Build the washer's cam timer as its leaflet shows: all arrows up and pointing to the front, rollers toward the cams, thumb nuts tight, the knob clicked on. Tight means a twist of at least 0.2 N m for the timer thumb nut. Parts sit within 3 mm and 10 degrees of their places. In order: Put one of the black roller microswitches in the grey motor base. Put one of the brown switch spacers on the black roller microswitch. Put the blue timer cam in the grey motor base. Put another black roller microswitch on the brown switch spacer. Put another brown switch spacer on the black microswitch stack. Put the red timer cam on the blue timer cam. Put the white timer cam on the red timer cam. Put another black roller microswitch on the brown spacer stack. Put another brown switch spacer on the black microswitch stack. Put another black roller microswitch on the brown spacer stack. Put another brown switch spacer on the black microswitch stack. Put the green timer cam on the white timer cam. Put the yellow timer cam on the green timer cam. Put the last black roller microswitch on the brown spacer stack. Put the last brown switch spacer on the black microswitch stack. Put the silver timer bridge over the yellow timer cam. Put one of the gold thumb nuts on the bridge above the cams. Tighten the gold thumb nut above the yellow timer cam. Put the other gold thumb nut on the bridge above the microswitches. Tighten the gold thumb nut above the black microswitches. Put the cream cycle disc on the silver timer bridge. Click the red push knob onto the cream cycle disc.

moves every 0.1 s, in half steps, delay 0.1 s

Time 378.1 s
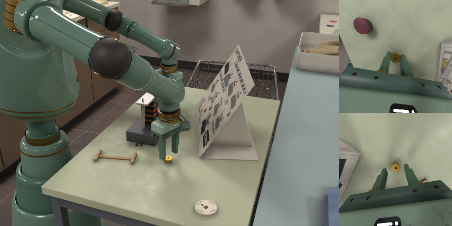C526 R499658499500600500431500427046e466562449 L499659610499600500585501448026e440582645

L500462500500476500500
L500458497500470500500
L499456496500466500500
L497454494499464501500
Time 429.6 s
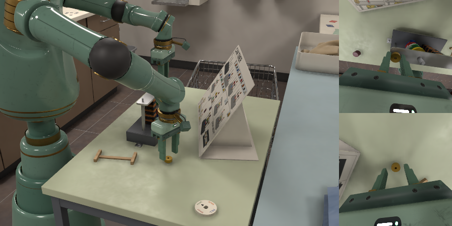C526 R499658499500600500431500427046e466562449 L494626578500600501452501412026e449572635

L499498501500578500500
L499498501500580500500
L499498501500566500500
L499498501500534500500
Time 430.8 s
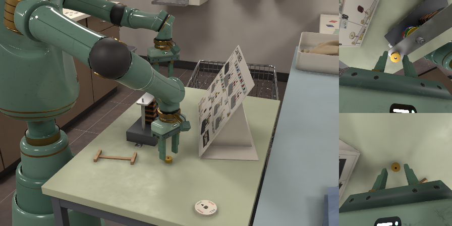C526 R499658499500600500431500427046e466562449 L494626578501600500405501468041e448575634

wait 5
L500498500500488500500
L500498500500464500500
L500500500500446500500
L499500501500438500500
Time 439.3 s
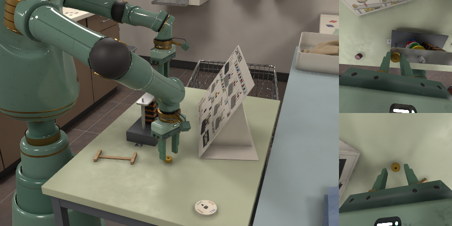C526 R499658499499600500431500427046e466562449 L494626578501600500446501416026e449571635

L499498501500578500500
L499498501500578500500
L499498501500564500500
L499498501500534500500
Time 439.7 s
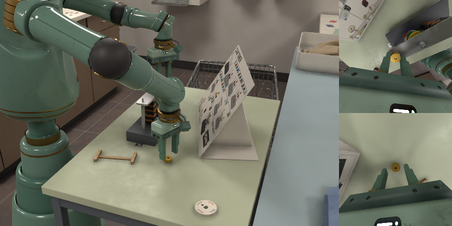C526 R499658499500600500431500427046e466562449 L494626578501600500409501460026e448574635

hold
hold
L499498501500500500515
hold
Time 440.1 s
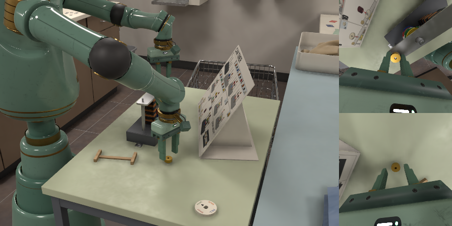C526 R499658499500600500431500427046e466562449 L494626578501600500405501468026e448575634

hold
L499500499
hold
hold
hold
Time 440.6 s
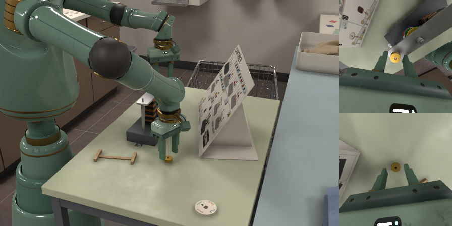C526 R499658499500600500431500427046e466562449 L494626578501600500405501468041e448575634

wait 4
L499498501500488500500
L500498500500464500500
L500500500500446500500
L500500500500440500500
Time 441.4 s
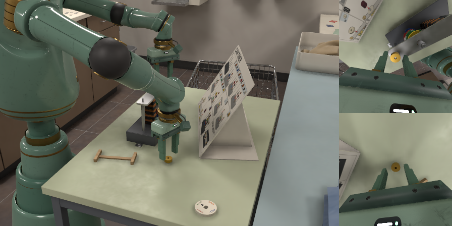C526 R499658499500600500431500427046e466562449 L494626578501600500412501452041e448574635

L499498501500438500500
L499498501500438500500
L499500501500438500500
L499500499500438500500
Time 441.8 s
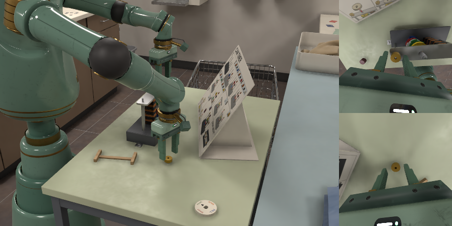C526 R499658499500600500431500427046e466562449 L494626578501600500444501417041e449572635

L499498499500440500500
L499498499500440500500
L500498500500438500500
L499500501500438500500
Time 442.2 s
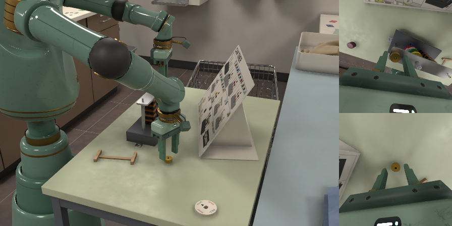C526 R499658499500600500431500427046e466562449 L494626578501600500487501401041e449570636

L500500500500440500500
L500498500500440500500
L499498499500438500500
L497498500500438500500
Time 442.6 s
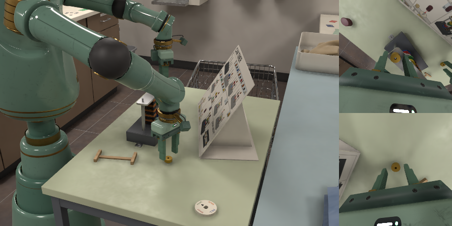C526 R499658499500600500431500427046e466562449 L494626578500600501532501405041e450567636

L499500501500438500500
L499498501500440500500
L500498500500438500500
L500500500500438500500
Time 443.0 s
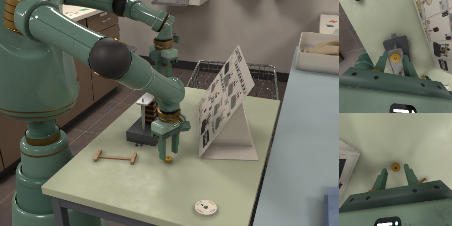C526 R499658499500600500431500427046e466562449 L494626578500600501571500430041e451565636

L500500500500440500500
L499498501500438500500
L497498500500438500500
L499498499500438500500
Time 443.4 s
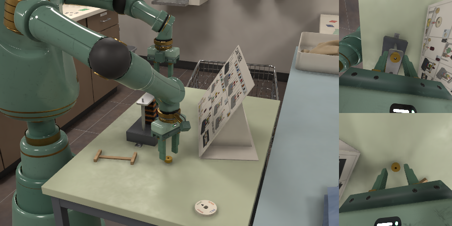C526 R499658499500600500431500427046e466562449 L494626578500600501595500470041e451562636

L500498500500440500500
L499500501500440500500
L499500501500438500500
L500498500500450500500
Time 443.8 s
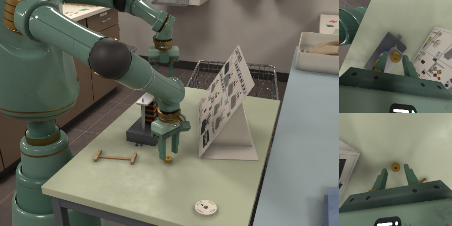C526 R499658499500600500431500427046e466562449 L494626578500600501599500515041e452560636

L499498499500474500500
hold
hold
L499500501
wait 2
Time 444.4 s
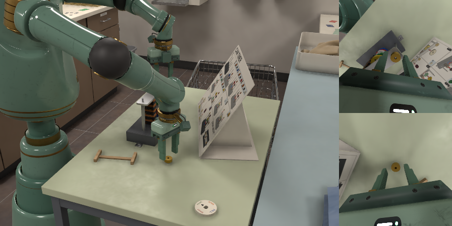C526 R499658499500600500431500427046e466562449 L494626578500600501595500532041e452558636

hold
L499498501500500500493
hold
hold
L500500500500500500493
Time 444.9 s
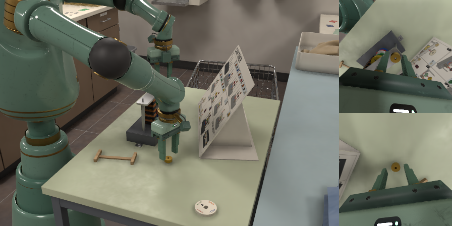C526 R499658499500600500431500427046e466562449 L494626578499600501595500532034e452558636

hold
L499500499500500500493
hold
L500498500500500500493
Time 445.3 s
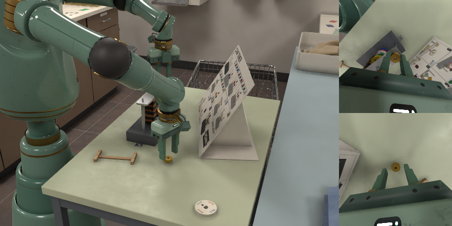C526 R499658499500600500431500427046e466562449 L494626578499600501595500533026e452558636

L500498500500502500504
hold
L500498500500500500500
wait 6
L499498499
hold
hold
hold
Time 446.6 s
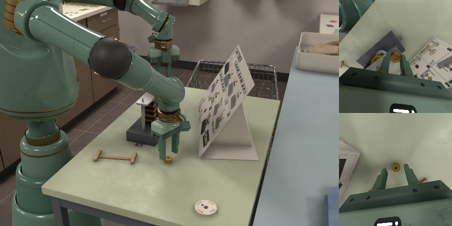C526 R499658499500600500431500427046e466562449 L494626578499600501595500532026e452558636

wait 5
L499498499500514500500
L500498500500546500500
L500498500500570500500
L500498500500580500500
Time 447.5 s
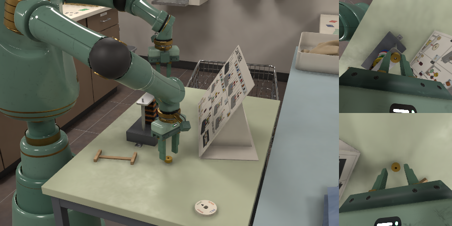C526 R499658499500600500431500427046e466562449 L494626578500600501599500510026e452559636

L500498500500580500500
L500498500500580500500
L499498501500580500500
L499498501500580500500
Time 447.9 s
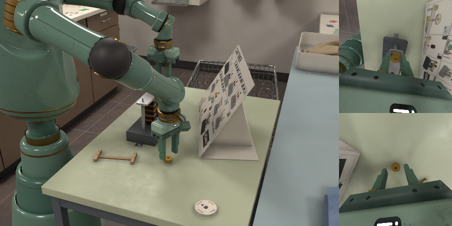C526 R499658499500600500431500427046e466562449 L494626578500600501588500452026e451563636

L499498499500578500500
L499498499500578500500
L499498499500578500500
L497498500500580500500
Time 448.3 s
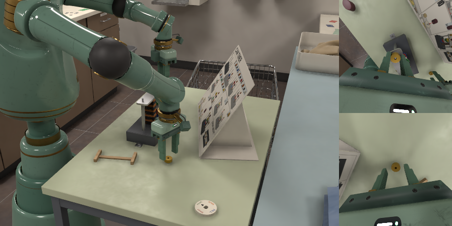C526 R499658499500600500431500427046e466562449 L494626578501600501546500411026e450566636

L497498500500580500500
L497498500500580500500
L499498499500580500500
L499498499500580500500
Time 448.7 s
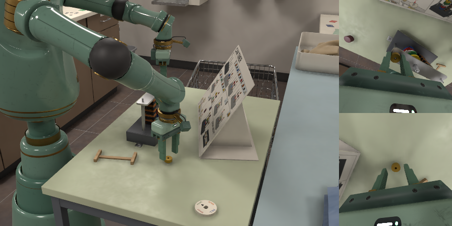C526 R499658499499600500431500427046e466562449 L494626578501600500487500401026e449569636

L497498500500578500500
L499498501500578500500
L499498501500580500500
L499498501500580500500
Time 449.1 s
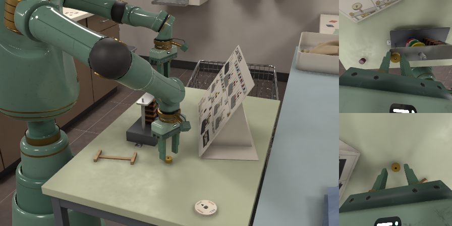C526 R499658499499600500431500427046e466562449 L494626578501600500434500425026e449572635

L499498501500580500500
L499498501500564500500
L499498501500532500500
hold
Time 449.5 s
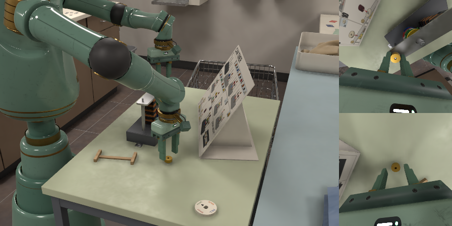C526 R499658499500600500431500427046e466562449 L494626578501600499406500467026e448574634

hold
L499498501501500499515
hold
L500498500500500500500
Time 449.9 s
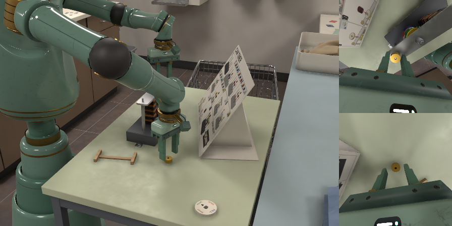C526 R499658499500600500431500427046e466562449 L494626578501600500405501468041e448575634

L499500499
L499500499
hold
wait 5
L499498501500500500493
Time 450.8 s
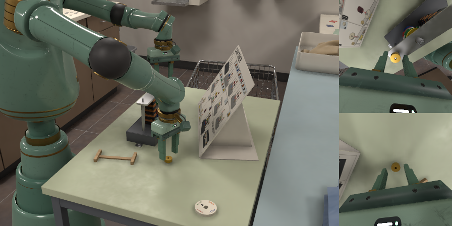C526 R499658499500600500431500427046e466562449 L494626578501600500405501468041e448575634

hold
hold
L499500499500500500493
hold
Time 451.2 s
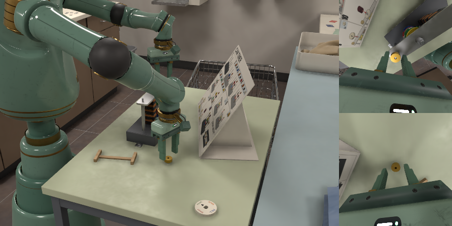C526 R499658499500600500431500427046e466562449 L494626578501600500405501468027e448574634

L500500500500500500493
hold
L500498500500500500493
L500498500500500500504
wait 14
L500500500500500500515
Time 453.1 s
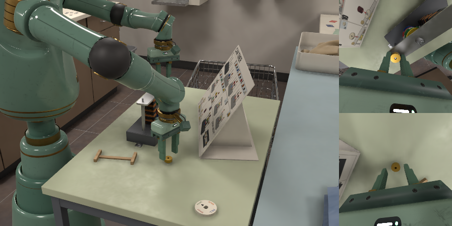C526 R499658499500600500431500427046e466562449 L494626578501600500405501468026e448575634

hold
hold
hold
hold
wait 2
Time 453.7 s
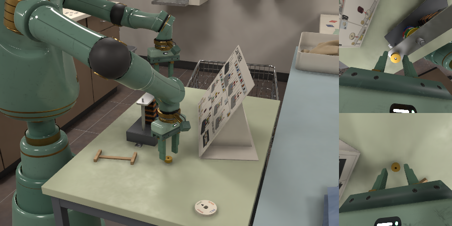C526 R499658499500600500431500427046e466562449 L494626578501600500405501468041e448575634

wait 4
L497498500500488500500
L497498500500464500500
L500498500500446500500
L500500500500440500500
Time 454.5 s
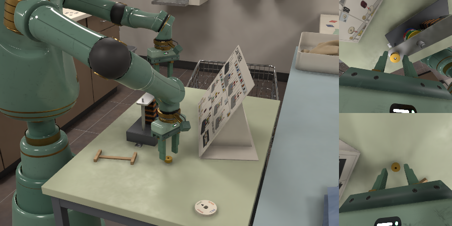C526 R499658499500600500431500427046e466562449 L494626578501600500412501452041e448574634

L499500501500438500500
L499498501500438500500
L499498501499438501500
L499498499499438501500
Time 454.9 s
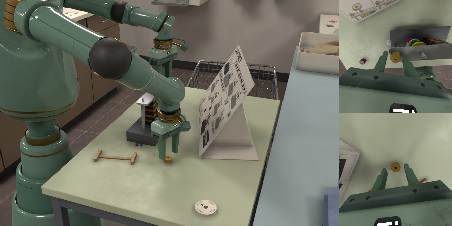C526 R499658499500600500431500427046e466562449 L494626578501600500444500417041e449572635

L497500500500440500500
L499500499500440500500
L500498500500438500500
L500498500500438500500
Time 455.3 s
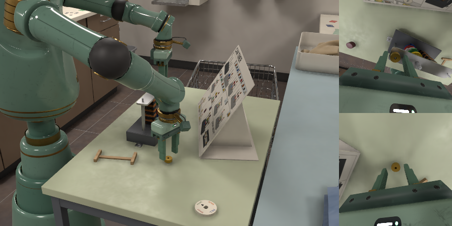C526 R499658499500600500431500427046e466562449 L494626578500600500487500401041e449570636

L500500500500440500500
L500500500499440501500
L499498499499438501500
L499498499500438500500
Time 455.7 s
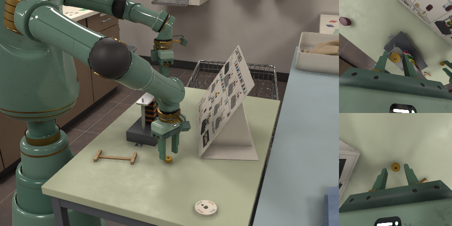C526 R499658499500600500431500427046e466562449 L494626578500600499532499405041e450568636

L497498500500438500500
L499498501500438500500
L500498500500440500500
L500500500499440501500
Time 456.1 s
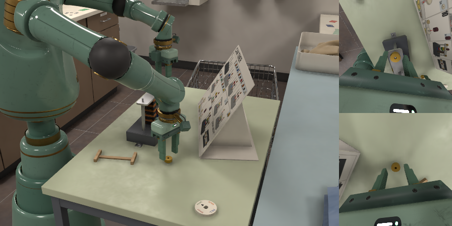C526 R499658499500600500431500427046e466562449 L494626578500600499572499430041e450565636

L500500500499438501500
L500498500500438500500
L497498500500440500500
L497500500500440500500
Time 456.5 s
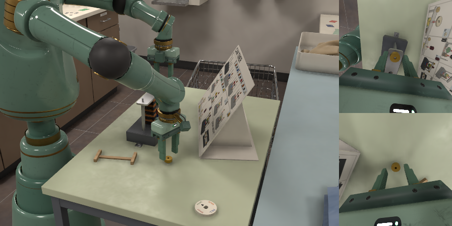C526 R499658499500600500431500427046e466562449 L494626578500600499595499470041e451563636

L499500499499438501500
L500498500499438501500
L499498501500440500500
L499498501500450500500
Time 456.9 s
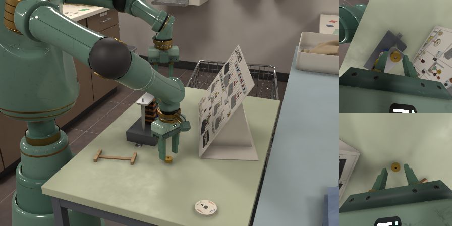C526 R499658499500600500431500427046e466562449 L494626578500600498599500516041e452560637

L499498499500474500500
hold
L500500500
hold
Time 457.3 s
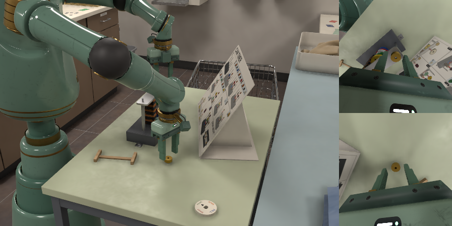C526 R499658499500600500431500427046e466562449 L494626578501600499595500533041e452559636

hold
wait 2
L499500501500500500493
hold
L500498500500500500493
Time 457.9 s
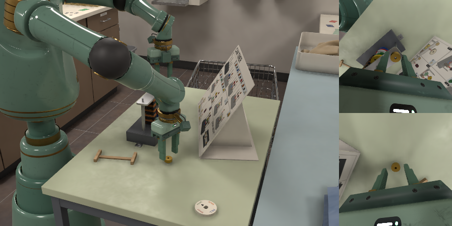C526 R499658499500600500431500427046e466562449 L494626578501600499595500532034e452559636

hold
L499498499500500500493
hold
hold
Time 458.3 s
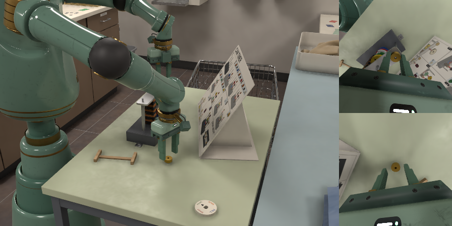C526 R499658499500600500431500427046e466562449 L494626578500600499595500532026e452559636

hold
L500500500500500500493
L500500500500500500504
hold
hold
L499500501
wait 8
L500500500
hold
hold
hold
hold
L500498500500506500500
L500500500500518500500
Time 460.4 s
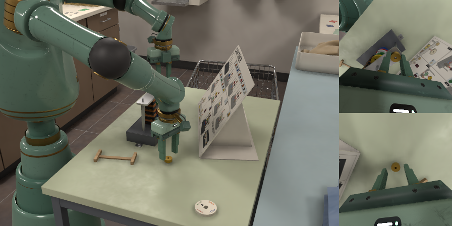C526 R499658499500600500431500427046e466562449 L494626578500600499595500532026e452559636

L500498500500528500500
L500498500500532500500
L500498500500532500500
L500498500500530500500
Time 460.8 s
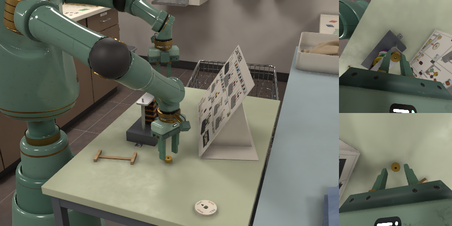C526 R499658499500600500431500427046e466562449 L494626578500600499599500515026e452560636

L500498500500530500500
L500498500500530500500
L500498500500530500500
L500498500501530499500
